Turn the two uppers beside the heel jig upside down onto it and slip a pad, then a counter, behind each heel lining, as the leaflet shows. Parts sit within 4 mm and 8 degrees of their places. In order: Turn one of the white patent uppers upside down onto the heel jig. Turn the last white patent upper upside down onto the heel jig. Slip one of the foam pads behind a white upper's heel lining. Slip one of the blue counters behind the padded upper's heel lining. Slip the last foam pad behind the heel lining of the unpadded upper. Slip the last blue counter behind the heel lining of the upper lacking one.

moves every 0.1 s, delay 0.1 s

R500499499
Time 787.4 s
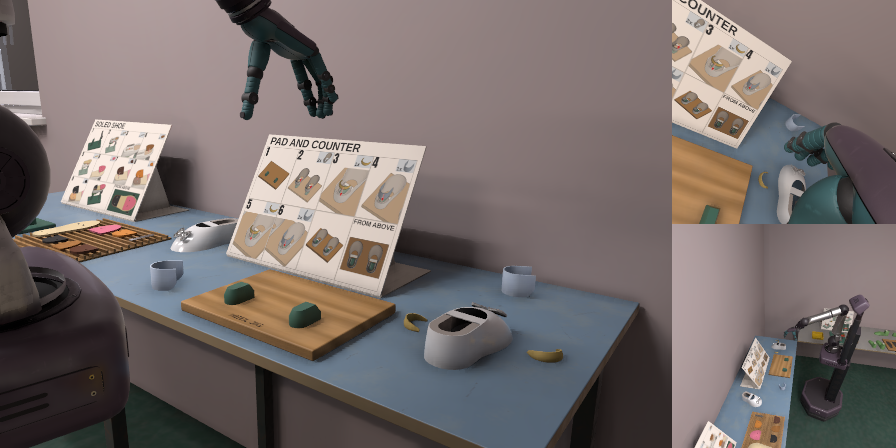C515 R481512451500600500578500562096t515488623i521606624m504606625r487607622l472604602e429432353

hold
Ri501500500r500489501l500498501
Ri502500500m501500500r500458494l502476507
R500500498m502500500r502436467l506446496
Rr503447447l507438468
Ri501500500r502476454l504461454
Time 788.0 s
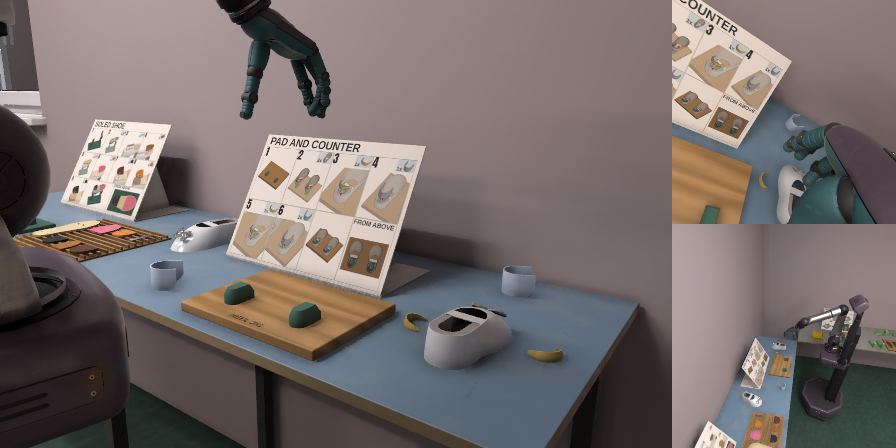C515 R481512451500600500578500562096t515488623i523605624m505606625r488565615l474579609e429432353

Rr501496475l502487462
Rl500501484
Rr500500497l501500495
B500503500
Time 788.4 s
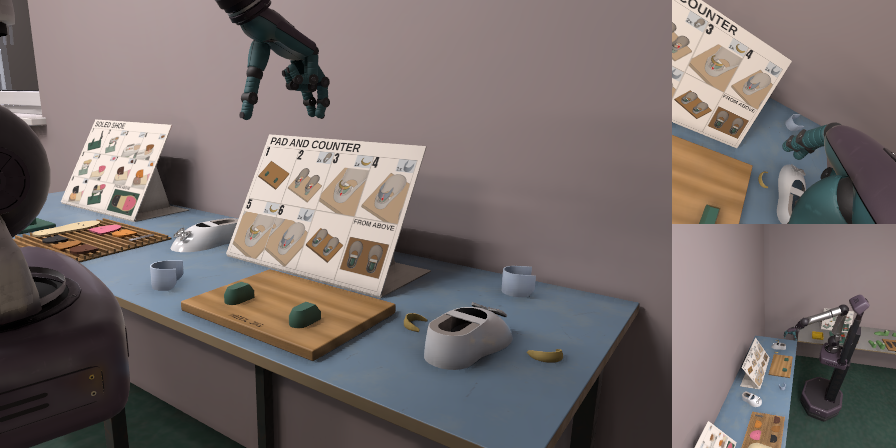C515 R481512451500600500578500562096t515488623i524605624m506606625r490540568l478539562e429432353

Rl500500498 B500511500
Rr500500499l500500499 B500523500
Rl500500499 B500536500
B500547499
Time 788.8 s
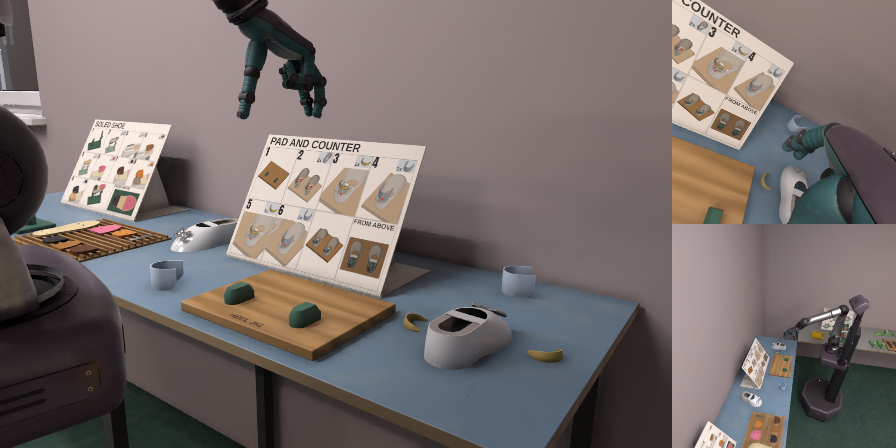C515 R479512453500600500578500562096t515488623i524605624m506606625r490540567l478539560e427432357

B500555499
B499561499
B499565500
B500568500
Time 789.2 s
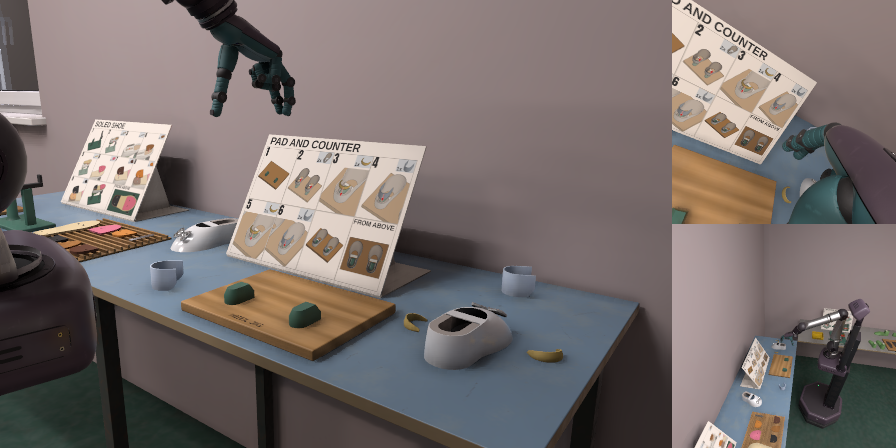C515 R465512471500600500578500562096t515488623i524605624m506606625r490540566l478539560e413432374

B500568499
B500566499
B500562499
B500555500
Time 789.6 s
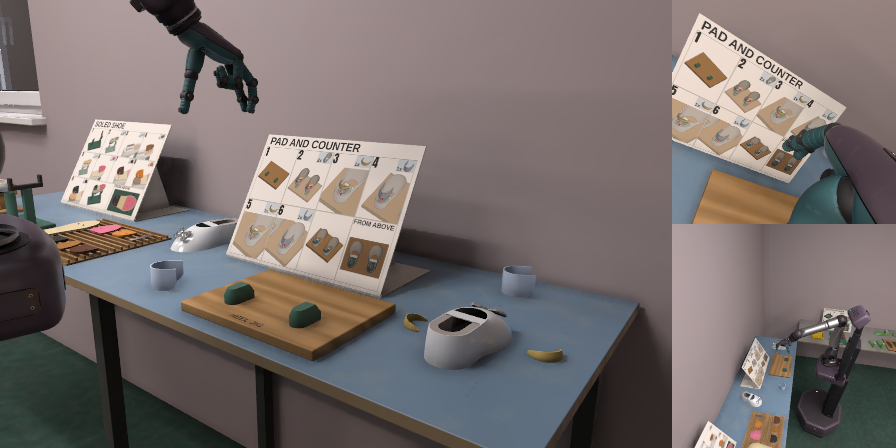C515 R447512493500600500578500562096t515488623i524605624m506606625r490540566l478539560e395432395

R501499498 B500547500
B499537500
B500526499
B500514500
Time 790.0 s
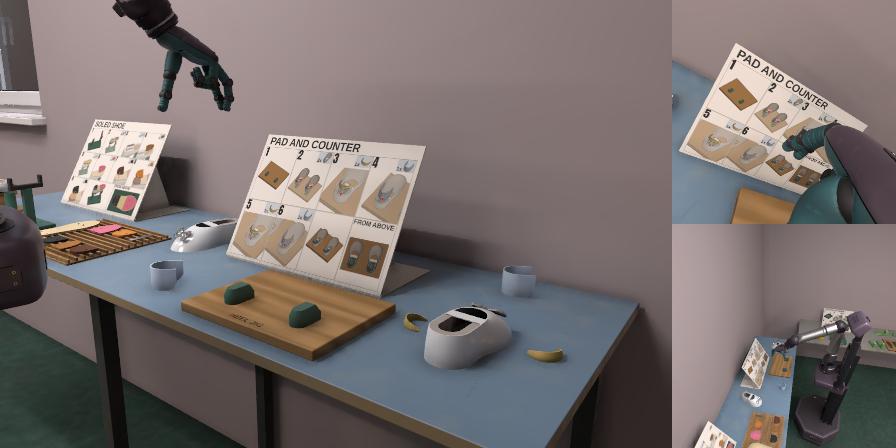C515 R435512509500600500579500562096t515488623i524605624m506606625r490540566l478539560e383432411

hold
hold
hold
hold
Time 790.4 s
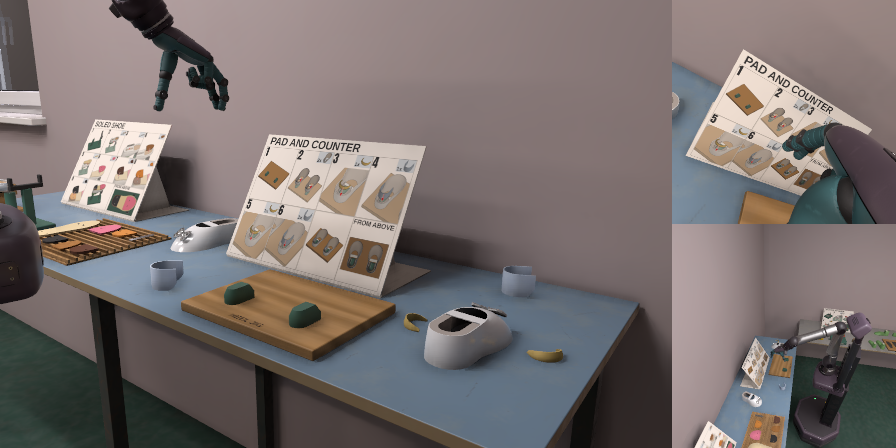C515 R433512511500600500579500562096t515488623i524605624m506606625r490540566l478539560e380432414

hold
hold
hold
hold
R500492505499493499500
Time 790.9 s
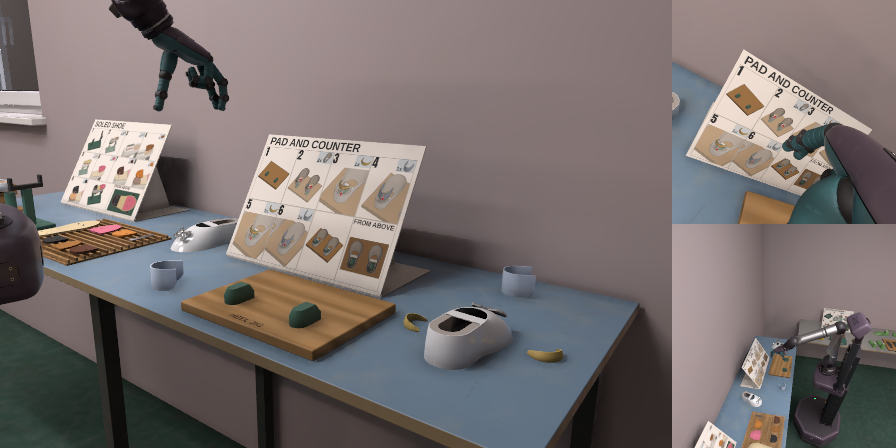C515 R432512511500600500578500562096t515488623i524605624m506606625r490540566l478539560e381432414

R499485513498485499500t500501500m500499500
R500483530497474498500
R500487547497466497500i500497501
R500497563497460496500t500502501m500497500
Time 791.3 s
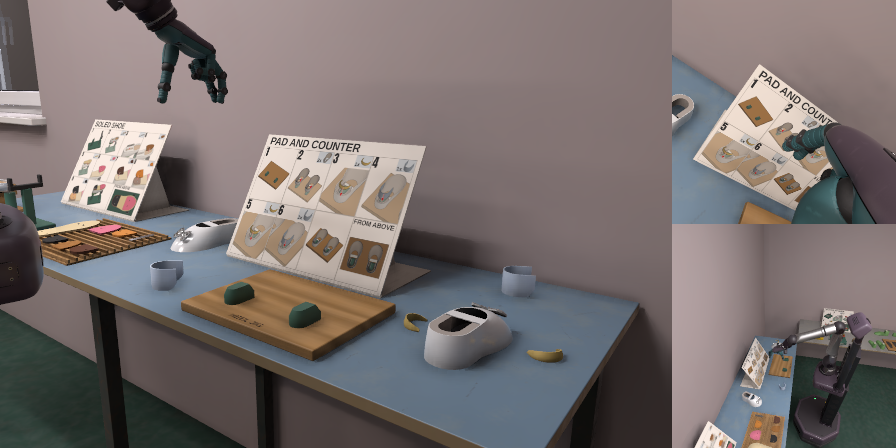C515 R432508517502600497567501575096t515489623i524605624m506605625r490540566l478539560e382432416

R500507574497457495500t500504501i500496501m500495500
R501518578498456494500t500508502i500497501m500498500
R501528579499457494500t500504501i500497500m500496500
R501537577500458494500t500505501i500498500m500498500
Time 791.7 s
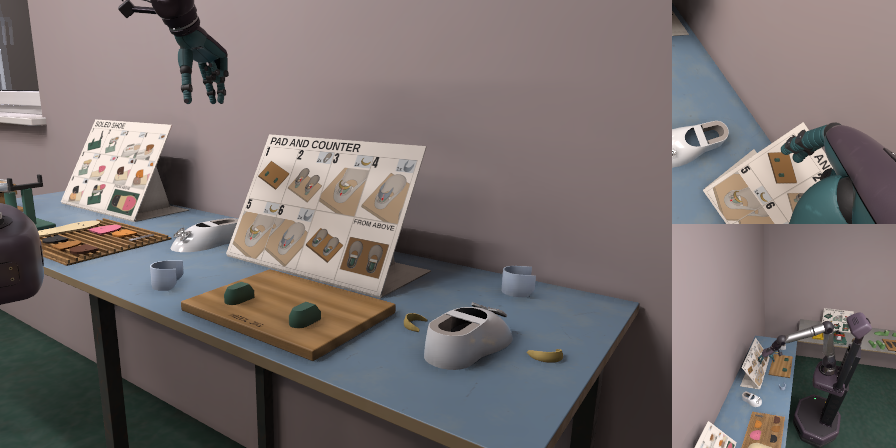C515 R433511540509599495526502597092t515494625i524601626m506602625r490540566l478539560e395435431

R501543574501460495500t500501500i500498500m500497500
R502549570501462495500t500503500
R503553566502464495500t500498500i500501500
R503560561502466495500t500503500i500498500m500497500
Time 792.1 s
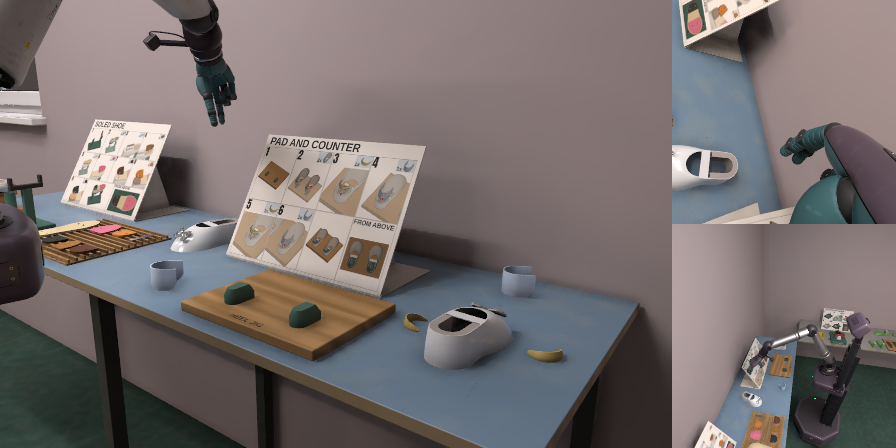C515 R434524564516599500482503598087t515497625i524599626m506599625r490540566l478539560e414448451

R503566555502468496500t500498500i500499500m501499500
R503573546502471496500t500499499
R502578538503474497500
R501581529503477497500m500501500
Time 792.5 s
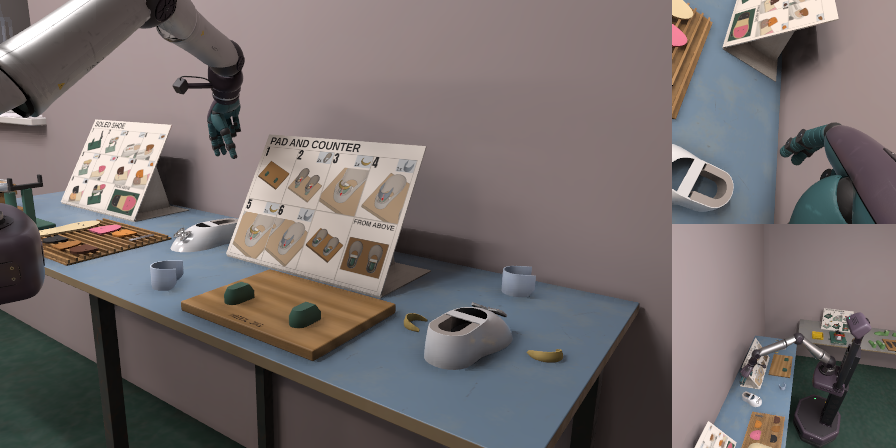C515 R435545582519598507450503586087t515496625i524598626m507598625r490540566l478539560e427470469

R499581522503480498500
R499573513502484498500
R499561507502489499500
R499539502501494499500
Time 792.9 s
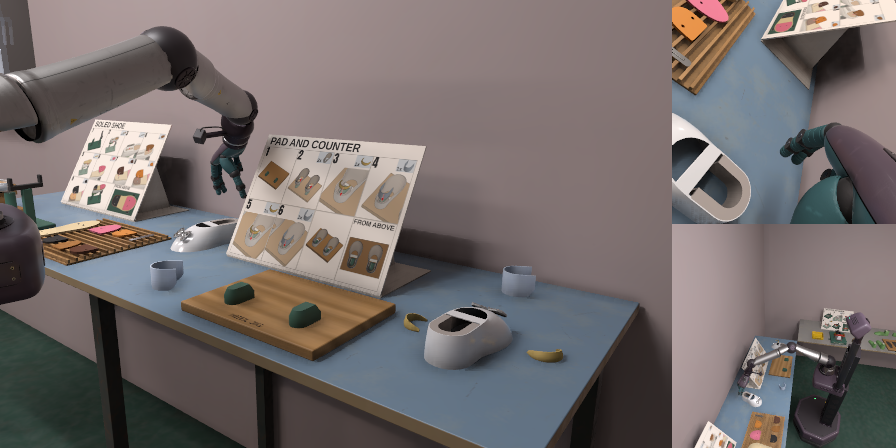C515 R435570590519597513432503574088t515495624i524598626m507598625r490540566l478539560e431493480

R499520500501497499500
hold
hold
hold
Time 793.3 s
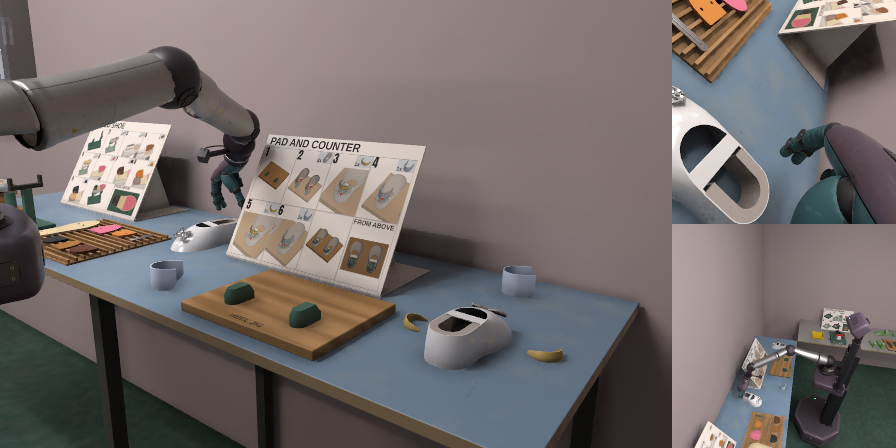C515 R435578590519597515429503571088t515495624i524598626m507598625r490540566l478539560e432501482

hold
hold
hold
R500497497
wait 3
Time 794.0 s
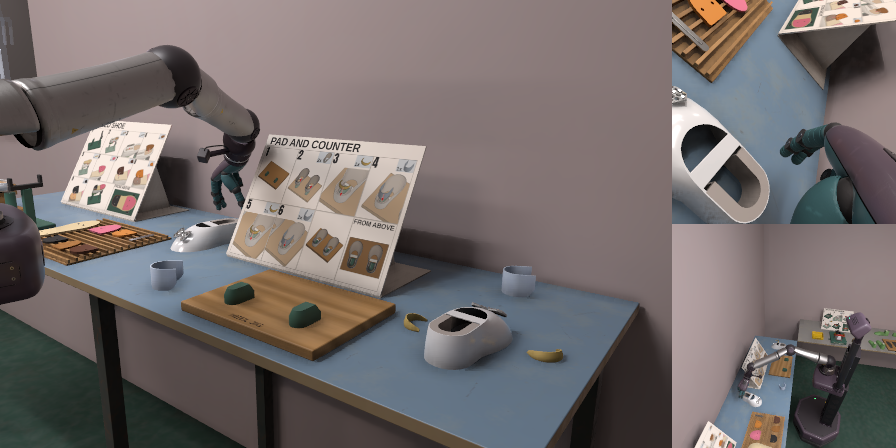C515 R435577590519597515430503571088t515495624i524598626m507598625r490540566l478539560e432500482

hold
R496512493
R492524488
R490535486
R489536487t500506500i500496500m500495500
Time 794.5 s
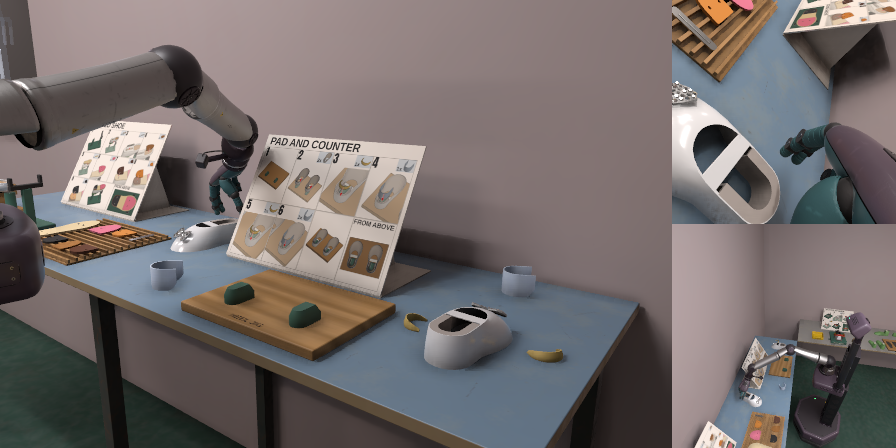C515 R434582588519597515430503571088t515495624i524598626m507598625r490540566l478539560e433500481

R490531490
R492523493m500495500
R495513495t500503500i500501500m500499500
R497506497t500501500i500499499m500499500
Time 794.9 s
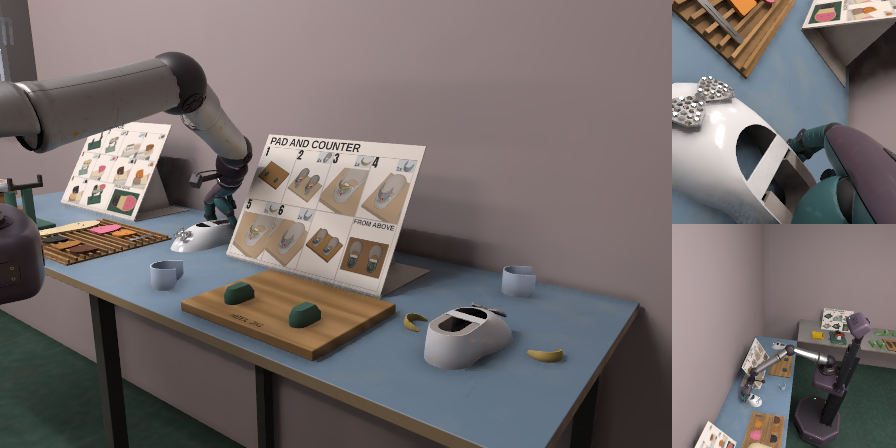C515 R431592586519597515430503571078t515501624i523594626m506593625r490540566l478539560e435503481

hold
Rt500506500i500496500m500495500
R500499499i500494500
Rt500506500i500494500m500495500
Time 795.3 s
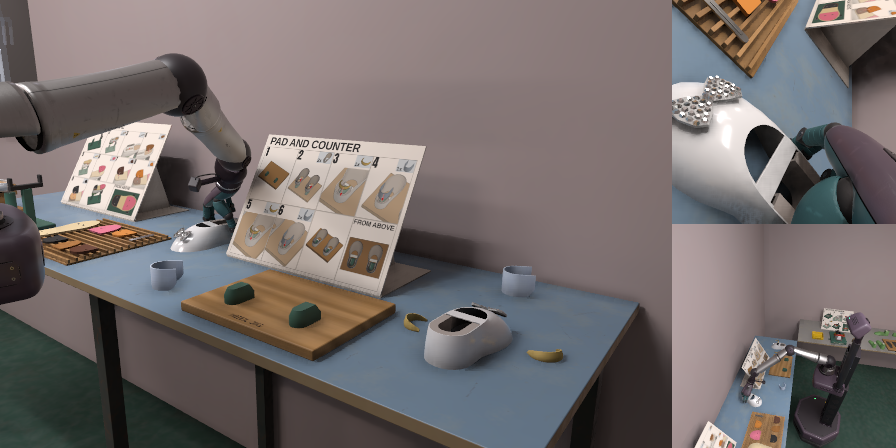C515 R430593585519597515430503571072t515504624i523592625m506591625r490540566l478539560e435503481

Rt500505500i500495500m500495500
R500499499t500501500i500501500m500495500
Rm500495500
Rt500504500i500497500m500499500
Rt500510500i500494500m500498499r500501498l501500498
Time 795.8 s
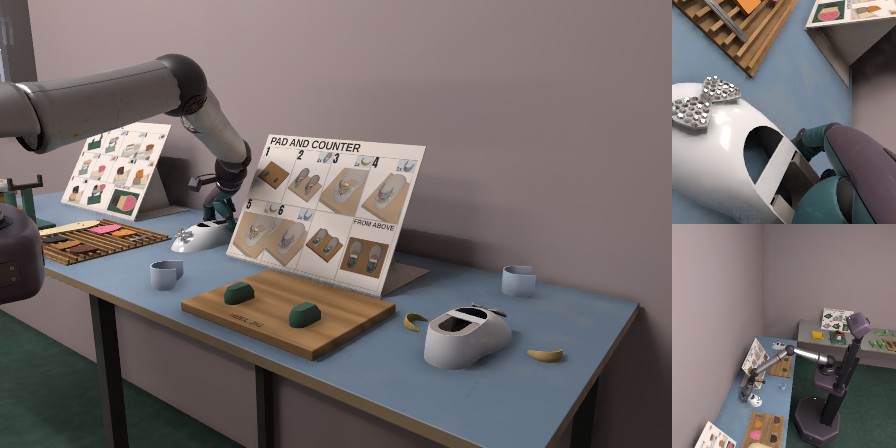C515 R431593585519597515430503571067t515506624i524589625m506586625r490540566l478539560e435504481

Rt500515500i500492500m500496499r500500497
Ri500494500m500495499l501500497
R500497499i499493500m500494499r500500497
R501486498r500500497l501500497
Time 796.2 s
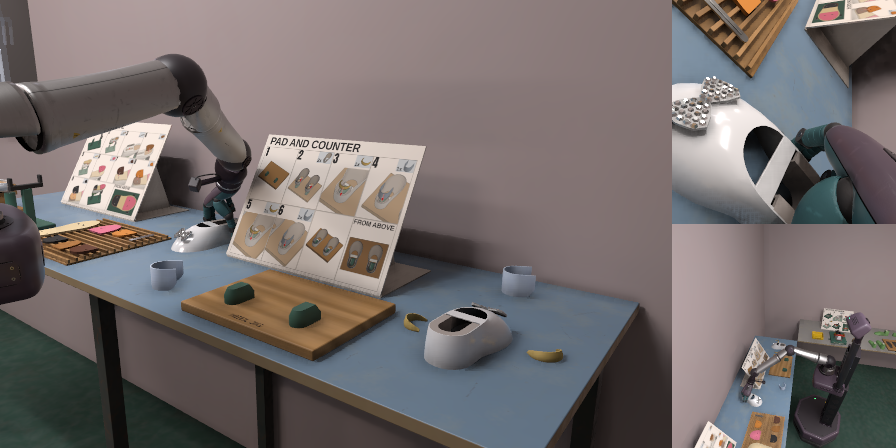C515 R431593585519597515430503571065t515508624i524588625m506586625r490540564l479539558e435504481

R501475498t501512499r500500497
R501475498
R500483498r500500497l500500498
hold
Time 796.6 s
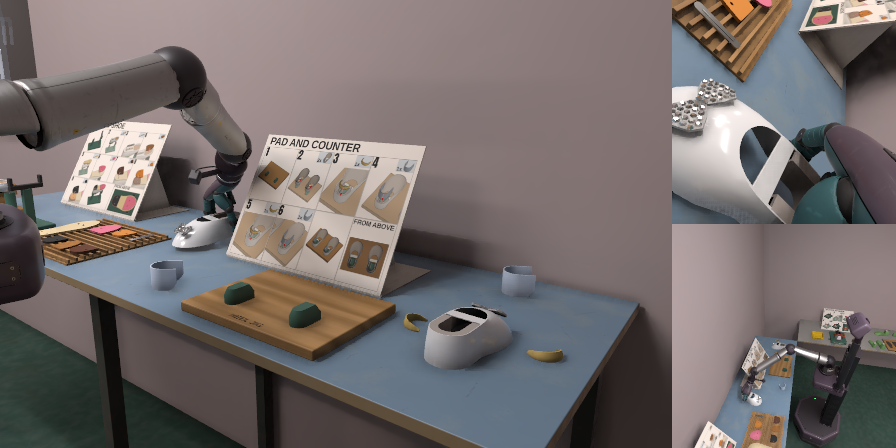C515 R431587585520597515430503571064t515508624i523588625m507586625r490540561l479539555e435500480

hold
Rm500494500r500501498l500501498
hold
R496493496501499499500
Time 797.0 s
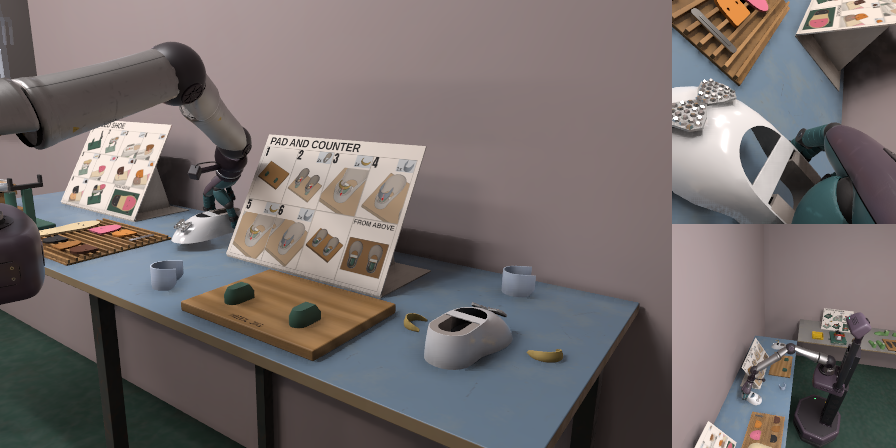C515 R431586585519597515430503571064t515508624i523588625m507586625r490540558l479539553e435499480

R491482492502499497500r499501499l500501499
R486467485502498491500
R484454477503498484500
R489447466503496475500r500502499l500501500
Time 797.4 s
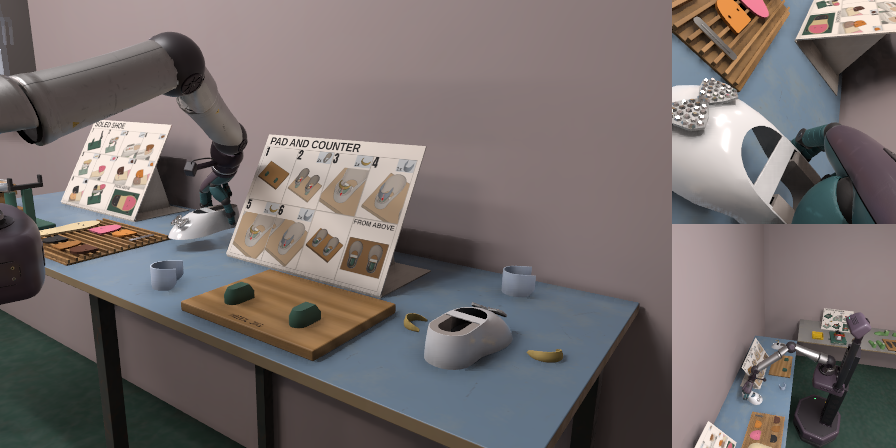C515 R429582584522596516429504570064t515508624i523588625m507586625r490541557l478541551e434493478

R499444455503494468500
R512446445504492463500
R526451439505490461500
R536458435507488463500
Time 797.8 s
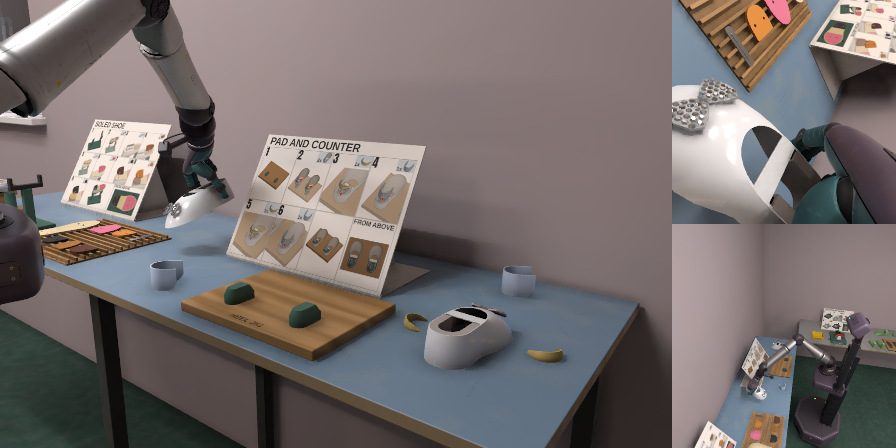C515 R428565572550584522429524567064t515508624i523588625m507586625r490543556l478542551e422466470

R543465433508487466500
R547472431510486470500
R549477431513485475500
R551483431516485479500
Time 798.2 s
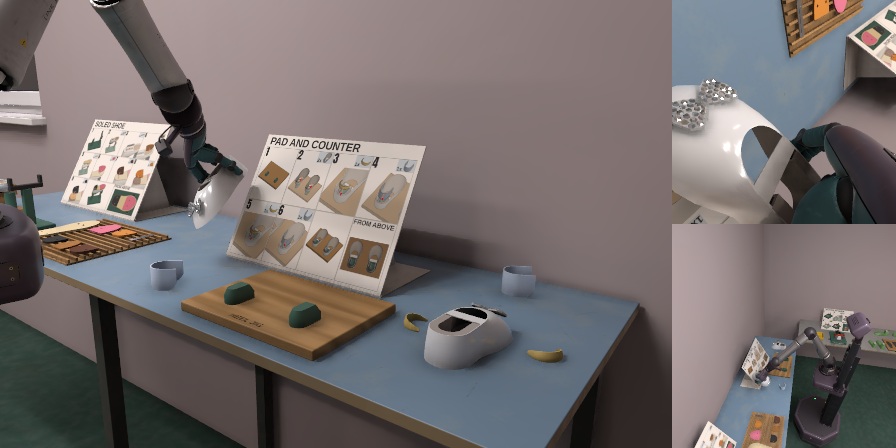C515 R441552552574557537435546560064t515508624i523588625m507586625r490543556l478542551e407447456

R551488431519485484500
R551493431523485488500
R552497431527485492500
R551502432531486497500
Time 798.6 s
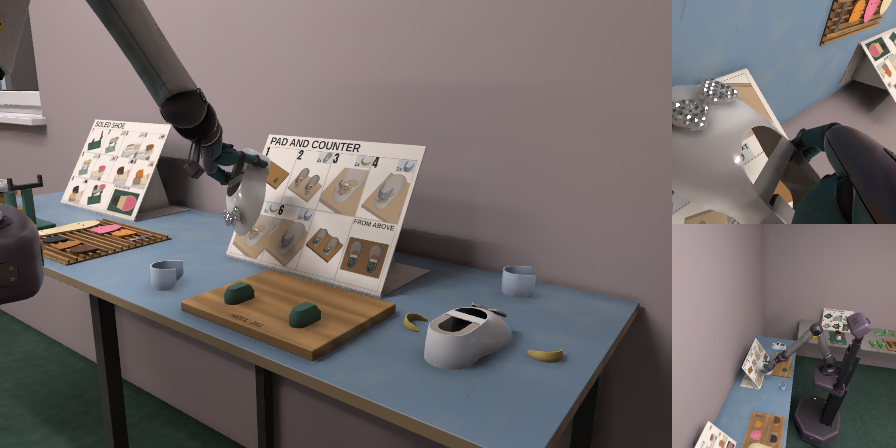C515 R458546531575532558435548559064t515508624i523588625m507586625r490543556l478542551e407442445

R548506434534487501500
R541512440535489503500
R532517451533491502500
R521523464527494501500
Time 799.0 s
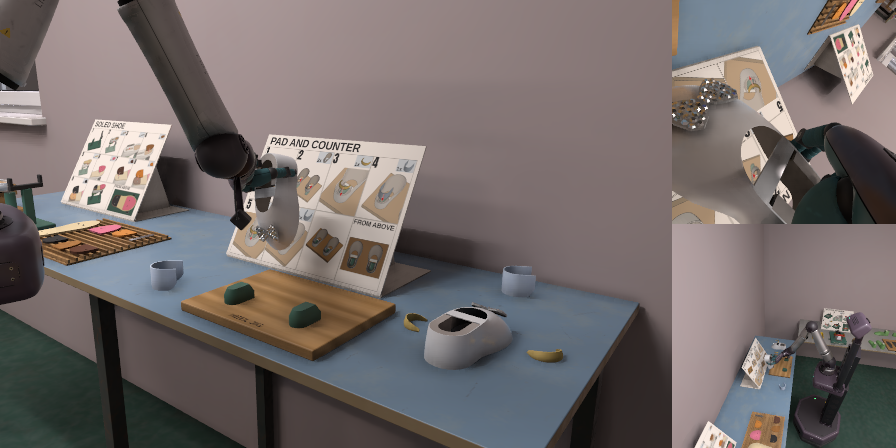C515 R473547512566508575426528562064t515508624i523588625m507586625r490543556l478542551e428451440

R511529478518497500500
R504527489
R501518496
R500508499502500499500
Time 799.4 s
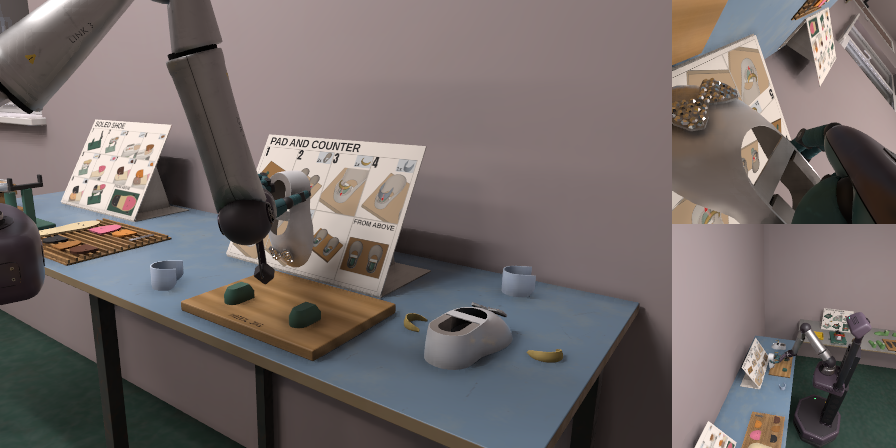C515 R478555502562490578423513562064t515508624i523588625m507586625r490543556l478542551e446467438

hold
hold
hold
hold
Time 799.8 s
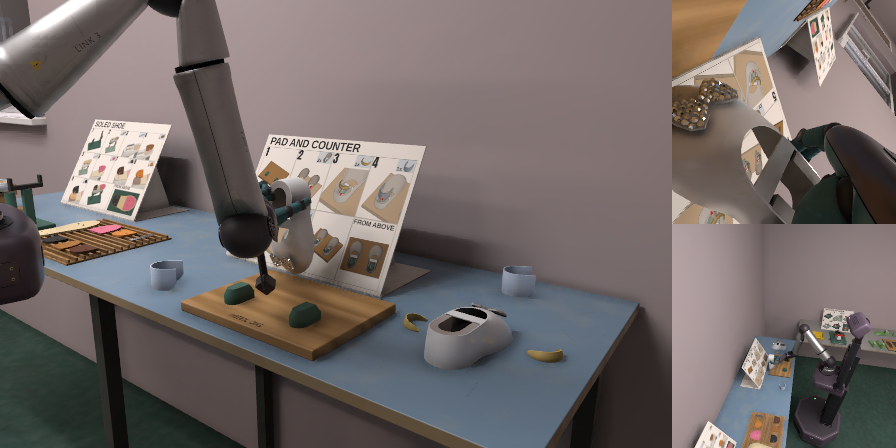C515 R478557502562489578423512563064t515508624i523588625m507586625r490543556l478542551e448470439

hold
hold
R499500500
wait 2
R501504499
R501509496
R497509490499500501500
R490506484498500502500
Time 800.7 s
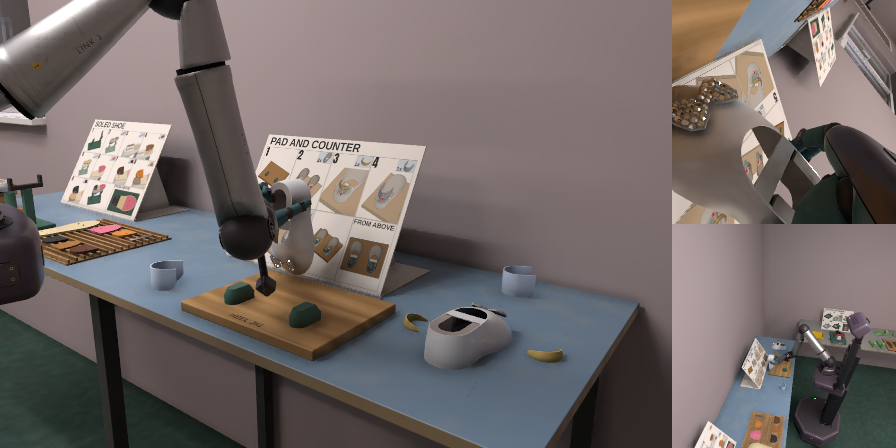C515 R478558502562489578423512563064t515508624i523588625m507586625r490543556l478542551e449471439

R485503480492500506500t502513500i500493500m499494499
R483502478486500511500
R484501478479500516500
R483500478473500520500
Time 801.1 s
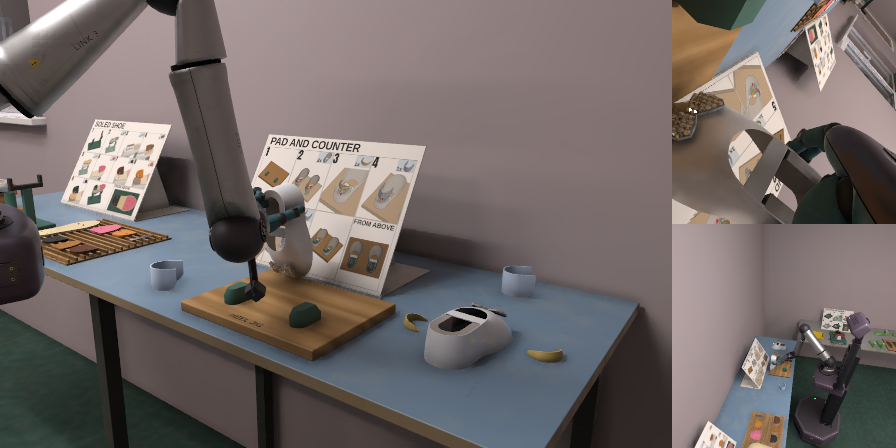C515 R475560497562496578422512562064t514507624i523587625m505586625r490543556l478542551e447468438

R483500478469500523500
R484500479467500525500
R486501481467500526500
R488500483466501526500
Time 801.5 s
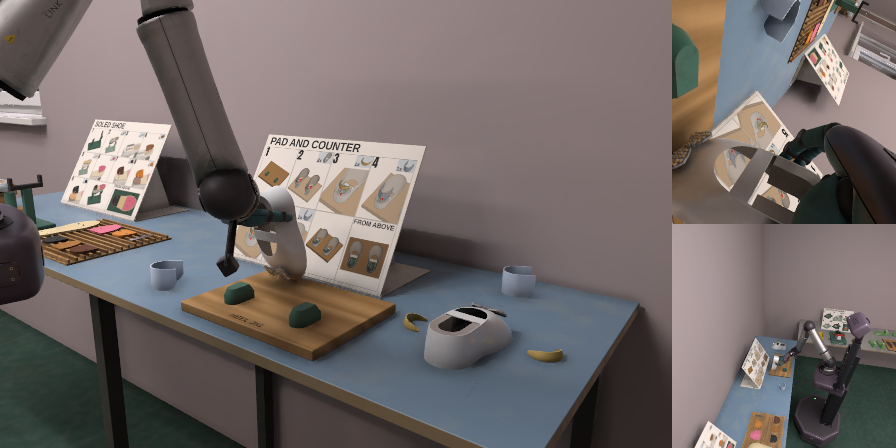C515 R469561491558534574419511558062t515508625i523586625m505585625r490543556l478542551e434454437

R490501484466501526500t502513499i500494500m501494499
R491501485466501526500i500495500m501493499
R491503485466501526500t500511499i500496500m501491499
R491504486466501526500t499508499i500494500m500493500
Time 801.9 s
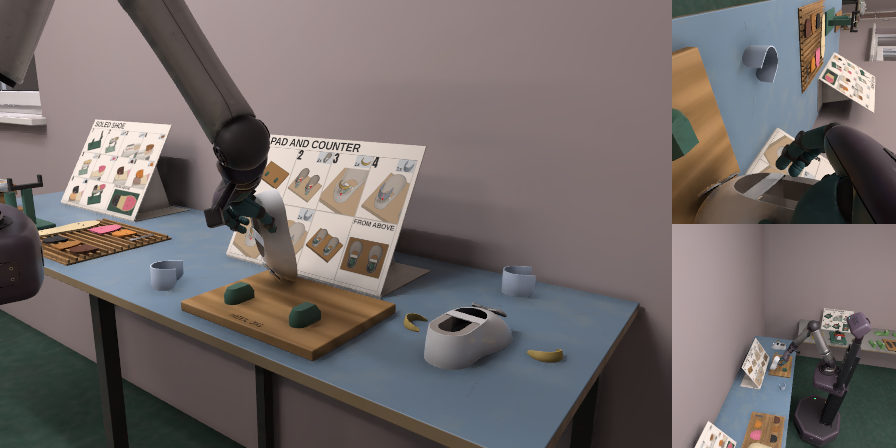C515 R465564485542572555416508554046t517519624i523580625m506580624r490543556l478542551e422447439

R491506487466501526500t498501500i500496500m500497501r500497510l501497508
R492508487466501525500t499500501i500496500m500497501
R492510488468500523500t499500501i500496500m500497501
R492512488472500521500i500496500m500496500
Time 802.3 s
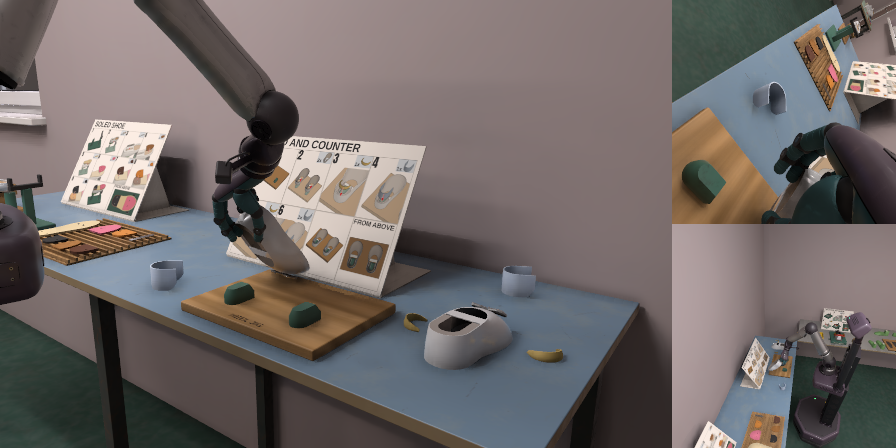C515 R461566480518596523415503552036t515523624i523575625m506575625r490540563l479539557e420449447

R492512490477500517500t500504500i501496500m500495500l500500501
R493511491483501513500t500504500i501496500m500495500
R495508494489500508500t500504500i500496500m500495500
R497504496495500504500t500504500i500496500m500495500
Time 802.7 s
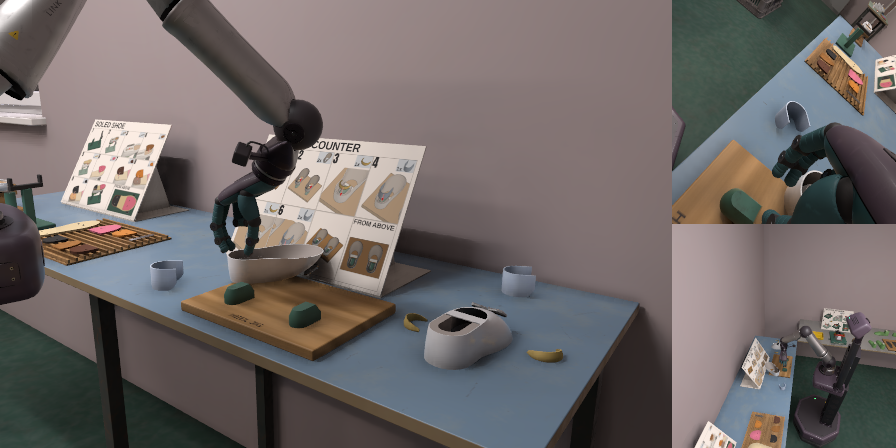C515 R458570476497600496414499552028t515526624i524570625m506569625r490540566l479539559e424457456

Rt500504500i500496500m500495500
Rt500504500i500496500m500495500
Rt500504500i500496500m500495500
Rt500504500i500496500m500495500
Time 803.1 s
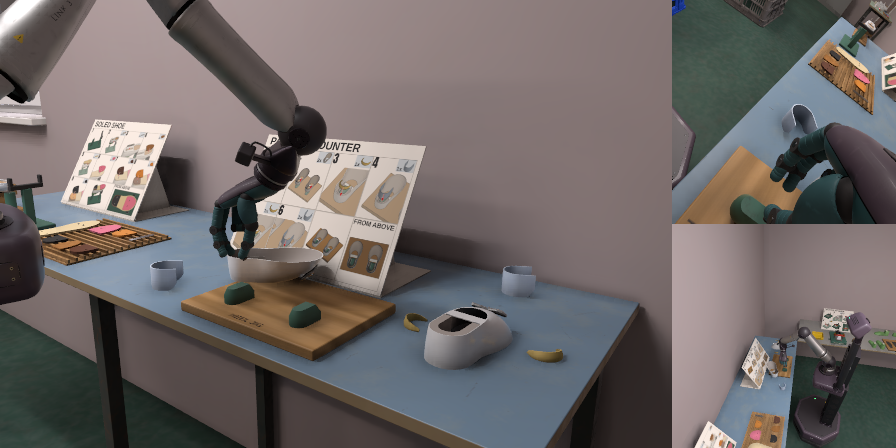C515 R457571475494599492415499552018t515531624i524565625m506563625r490540566l479539560e425458458

Rt500504500i500495500m500495500
Rt500504500i500495500m500495500
Rt500504500i500495500m500495500
Rt500504500i500495500m500495500
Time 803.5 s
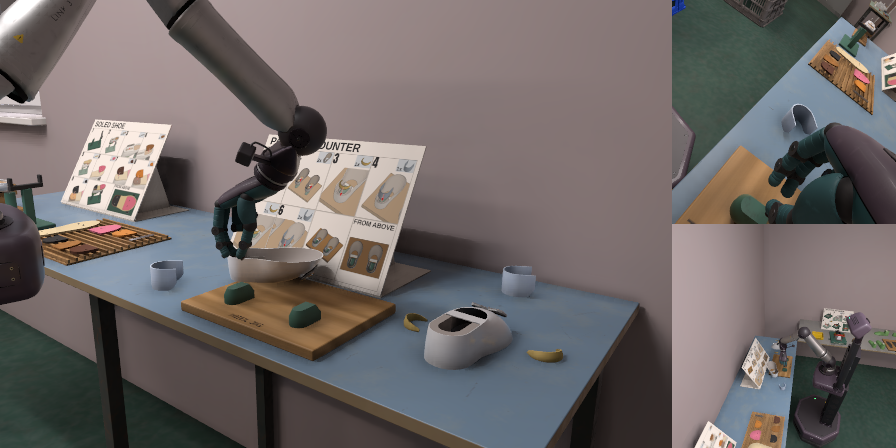C515 R457571475494599492415499552008t515535624i524559625m506557625r490540566l479539560e425458458

Rt500504500i500495500m500495500
R499499500500501500500t499505500i500495500
R498495503503507498500t500501500i500499500m500499500
R496491508506514495500t500503499i499499499m500499499
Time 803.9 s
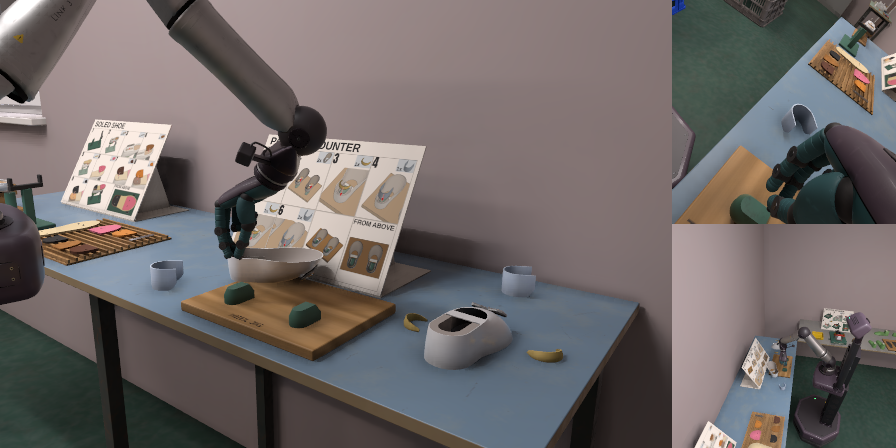C515 R457571475493599492415499552000t515540625i524554626m506551625r490540566l479539560e425458458

R494489517509522491500t500498500i500503500m500503500
R491489525511528487500t500497500i500503500m500504500
R489491534512532484500t500483500i500516500m500518500
R488494538512535482500t500493500i500508500m500507500
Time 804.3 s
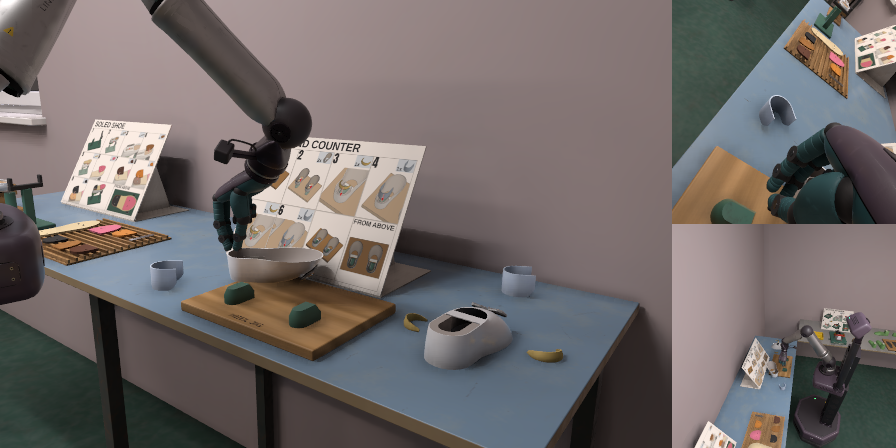C515 R456569480501600500426500568000t515540624i524555625m506553625r490540566l479539560e420453454

R488497541510536481500t500485500i500514500m500515500
R487500541508536481500t500480500i500520500m500520500
R488502537506532482500t500469500i500530500m500528500
R489504531503529483500t500472500i500527500m500527500e471493505
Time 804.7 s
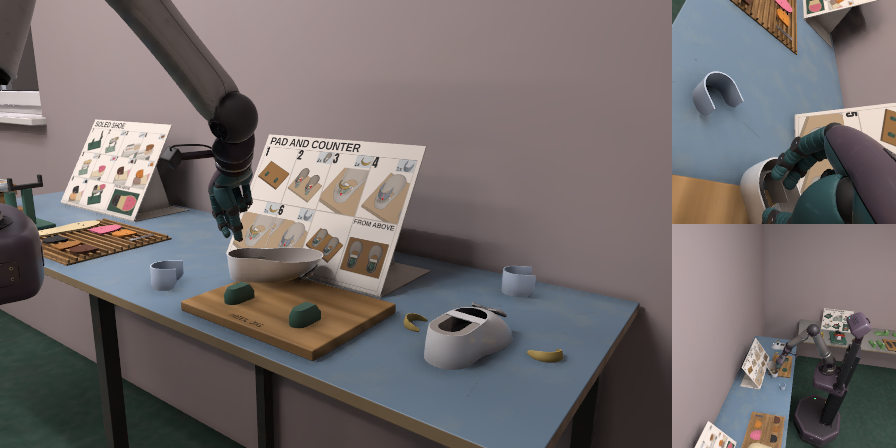C515 R453568494522597507458503591033t515523625i524571625m506571626r490540566l479539560e409445449

R490506526502526485500e468499517
R491508521500524486500e461506530
R493509515500521488500
R496507509499514491500
